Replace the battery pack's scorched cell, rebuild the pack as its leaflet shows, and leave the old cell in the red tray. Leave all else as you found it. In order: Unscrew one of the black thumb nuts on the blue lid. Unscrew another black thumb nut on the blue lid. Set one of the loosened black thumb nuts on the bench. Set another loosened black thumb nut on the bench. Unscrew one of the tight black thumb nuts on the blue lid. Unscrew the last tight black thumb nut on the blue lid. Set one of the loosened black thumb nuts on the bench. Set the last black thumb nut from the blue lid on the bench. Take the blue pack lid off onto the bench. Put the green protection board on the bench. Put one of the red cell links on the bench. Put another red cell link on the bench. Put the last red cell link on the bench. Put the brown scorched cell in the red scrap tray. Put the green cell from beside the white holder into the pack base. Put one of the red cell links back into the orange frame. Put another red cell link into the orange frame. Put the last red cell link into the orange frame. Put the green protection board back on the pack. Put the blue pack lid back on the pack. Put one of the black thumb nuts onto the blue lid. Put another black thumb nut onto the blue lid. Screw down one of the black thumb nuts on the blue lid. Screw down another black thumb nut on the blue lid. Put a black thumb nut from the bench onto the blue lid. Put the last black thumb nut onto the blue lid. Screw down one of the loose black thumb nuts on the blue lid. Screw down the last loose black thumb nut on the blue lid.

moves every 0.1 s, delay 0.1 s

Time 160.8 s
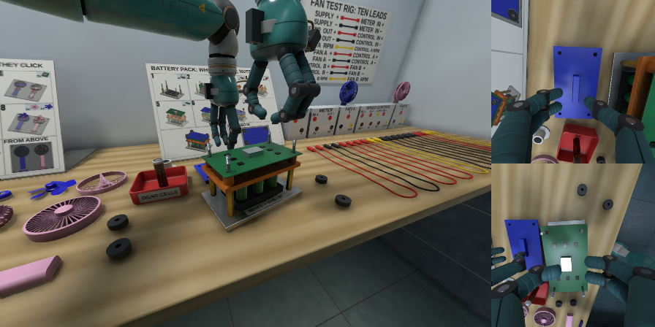C525 R512512318500600500556500417033t500475632i512525633m488525633e584455301 L489530348499600500551500414031t500525646i512477647m488476647e440471292 E494525

Rt500463516i500539516m500538516
Rt500461508i500541508m500541508
Rt500472501
Rt500484498i500513498m500513498
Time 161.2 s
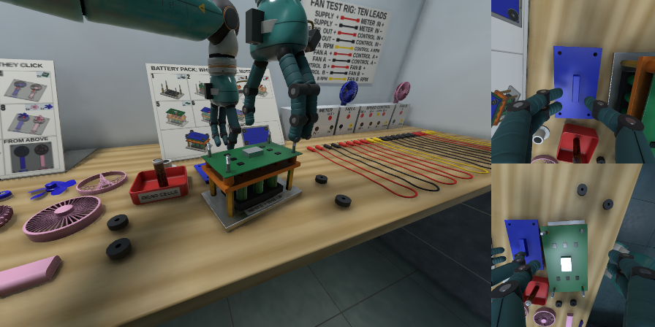C525 R512512318500600500556500417121t500432647i512570648m488570648e584455301 L489530348499600500551500414031t500525646i512477647m488476647e440471292 E494525

Rm500504499
hold
R504500501500498500500t500506500i500495500m500495500 L500504500
R514500505500490500500t500512500i500488500m500488500 L500515499
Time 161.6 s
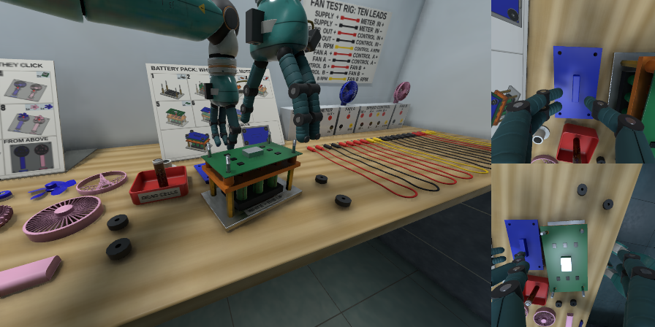C525 R512512318500600500557500418126t500426646i512572647m488573647e585455301 L489531348500600500551500414031t500525646i512477647m488476647e440471292 E494525

R527501510500481500500i500489500 L500524499500499500500
R541502516500472500500t500509499i500490499m500490499 L500526499
R550506519500465500500t500507499i500490499m500490499 L501521500t500494500i500507500m500506500
R553516520500463500500t500506500i500489500m500489500 L500513500t500488500i500513500m500513500
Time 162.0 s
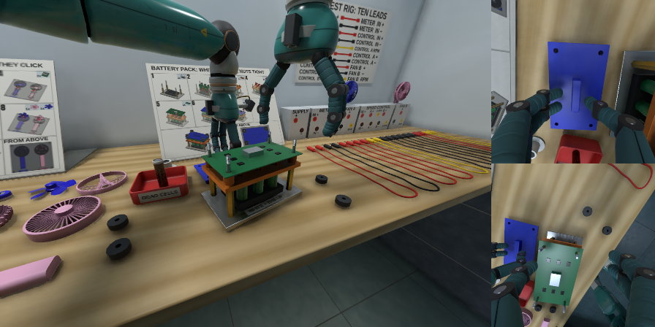C525 R528513324500600500584500445101t500440646i512557647m488558647e597456296 L489541348500600500552500415030t500524646i512478647m488477647e440476292 E494525

R547527517500466500500t500506500i500488500m500488500 Lt500488500
R535539513500475500500t500507500i500487500m500488500e521513488 Lt500496499i500504499m500503499
R523543509501485500500t500508500i500488500m500488500 Lt500496497i500503498m500502498
R512535506501491500500t500508500i500488500m500488500 Lt500492495i500505496m500504497
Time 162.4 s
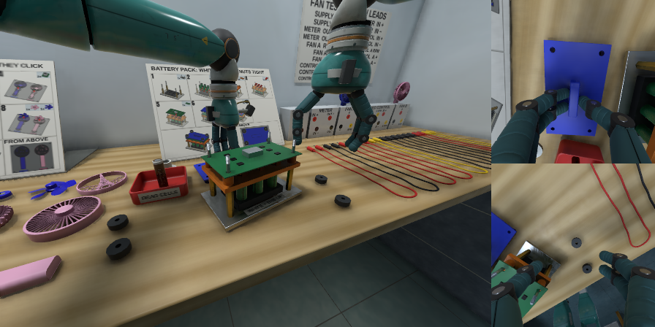C525 R544528330500600500598500480078t500448646i512543646m488544647e607462290 L489542348500600500552500415012t500516645i512487646m488486646e440476292 E494525

R506523503t500508500i500488500m500488500 L500498500
R502510501500498500500t500509500i500488500m500488500 L500489500t500490497i500507498m500507498
Rt500509500i500489500m500488500 L500481501t500491497
Rt500509500i500495500m500495500 L500478501
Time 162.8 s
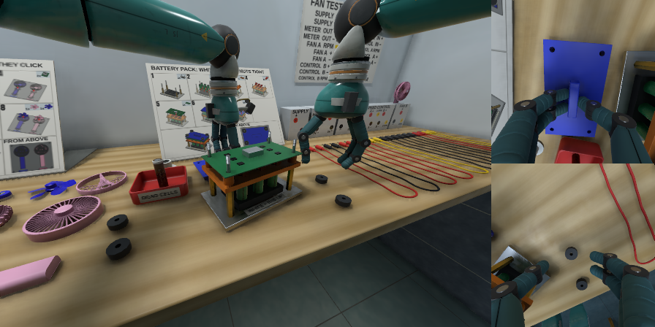C525 R546534331500600500599500485055t500458646i512529647m488530647e608465290 L489538348499600500552501415009t500514644i512487646m488487646e440474292 E494525

Rt500512500i500496500m500495500 L500479500i500508497
Rt500512500 L501479500m500507497
Rt500501500m500498500 L501480499
Rt500503499i500495499m500495499 L500481498
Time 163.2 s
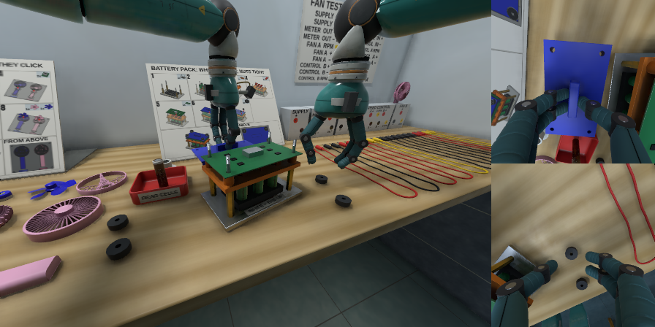C525 R546534331500600500599500485039t500469646i512526647m488525647e608465290 L490529348500600500552501415009t500514644i512488646m488487646e439470292 E494525

Rt500504500i500499500m500499500 L500480499
Rt500507499i500497499m500497499 L500480500
Rt500510498i500495499m500495499 L501480500
Rt500501500i500501500m500502500 L501480500
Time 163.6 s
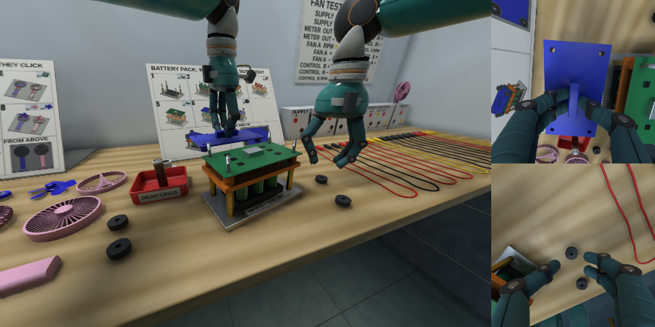C525 R546534331500600500599500485030t500475645i512522646m488522646e608465290 L490520348499600500552501415009t500514644i512488646m488487645e439465293 E494525

Rt500499501i500503501 L500481500
Rm500504501 L499480501
L500480501
L501480500
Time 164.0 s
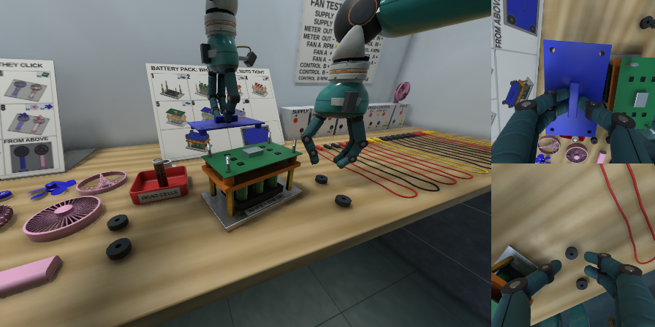C525 R546534331500600500599500485034t500474646i512525647m488525646e608465290 L490512348500600500552500415009t500514644i512488646m488487645e440461293 E494525

L503482496
L507488487
L514494476500499500500
L521500463500498500500m500508497
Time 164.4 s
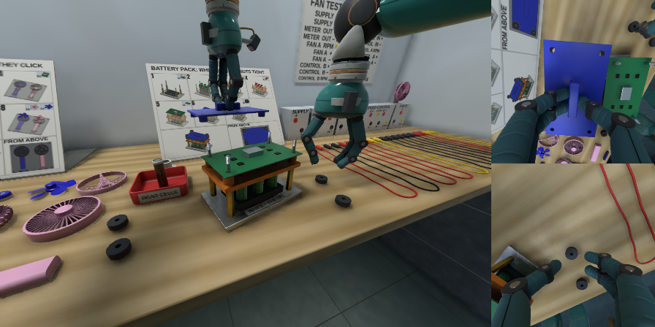C525 R546534331500600500599500485034t500474646i512525647m488525647e608465290 L493506342500600500552501415009t500514644i512488646m488487645e438458292 E494525

L525504454500498500500
L523506453500498500500
L518507459499498500500
L512508472
